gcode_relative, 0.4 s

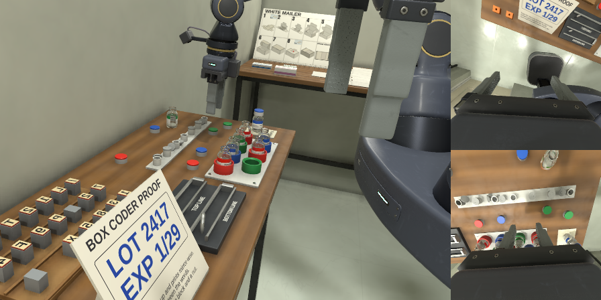R 464 -286 95, 4 -1 -100, -24 -97 0, 42. L 328 292 282, 0 0 -100, 0 -100 0, 110. Camera 425 597 353, 0 -92 -38, -100 -4 9

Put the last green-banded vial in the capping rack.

T1 G91 G1 X61.1 Y-48.7 Z0.1 A-0.3 B-1.6 C0.0 S41.7
T2 G91 G1 X-0.2 Y-0.3 Z0.1
